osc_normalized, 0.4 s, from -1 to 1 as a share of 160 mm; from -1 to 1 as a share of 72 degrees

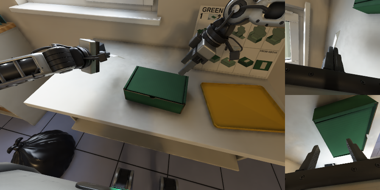R 511 -82 149, 7 42 -90, -98 18 0, 67. L 538 243 147, 88 -21 -43, -42 10 -90, 0. Base. Camera 115 13 427, 63 11 -77, 17 -99 0

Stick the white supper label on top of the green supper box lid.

[0.000, 0.000, 0.000, 0.000, 0.000, 0.000, -0.23, -0.270, -0.651, -0.021, 0.000, -0.001, 0.028, 1.00, 0.000, 0.000, 0.000]
